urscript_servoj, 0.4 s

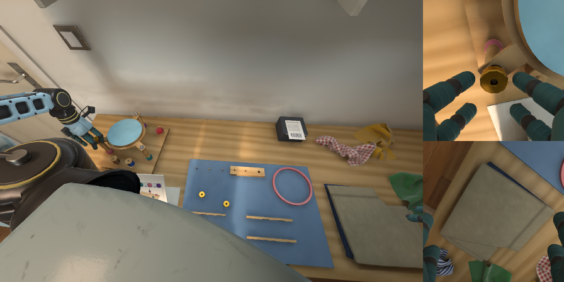R joints 86 94 -88 113 90 -88 -41, 378 -439 283, 0 0 -100, 50 87 0, 112, tips 19 -66 131, 19 66 131, -19 66 131, -19 -66 131. L joints 77 112 -110 87 96 -63 72, 188 643 143, -9 -2 -100, 17 -98 1, 35, tips 19 26 131, 19 -25 131, -19 -25 131, -19 25 131. Torso joints 805. Base. Head 29 57. Camera 113 34 711, 47 26 -84, 48 -88 0
servoj([1.5037, 1.6416, -1.5373, 1.9696, 1.5639, -1.5327, -0.7227]) # right
rq_move(0) # right
set_thumb([0.019, -0.066, 0.131]) # right
set_index([0.019, 0.066, 0.131]) # right
set_middle([-0.019, 0.066, 0.131]) # right
set_ring([-0.019, -0.066, 0.131]) # right
servoj([1.3432, 1.9590, -1.9266, 1.5211, 1.6781, -1.0973, 1.2650]) # left
rq_move(175) # left
set_thumb([0.019, 0.026, 0.131]) # left
set_index([0.019, -0.025, 0.131]) # left
set_middle([-0.019, -0.025, 0.131]) # left
set_ring([-0.019, 0.025, 0.131]) # left
set_torso([0.805])
set_base([0.000, 0.000, 0.0000])
set_head([0.4999, 1.0005])

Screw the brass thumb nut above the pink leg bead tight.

servoj([1.5105, 1.6418, -1.5302, 1.9695, 1.5688, -1.5458, -0.7229]) # right
servoj([1.3348, 1.9717, -1.9048, 1.5341, 1.7400, -1.1078, 1.9059]) # left
rq_move(176) # left
set_index([0.019, -0.026, 0.131]) # left
set_middle([-0.019, -0.026, 0.131]) # left
set_torso([0.800])
set_base([0.000, 0.000, 0.0001])
set_head([0.4994, 0.9979])
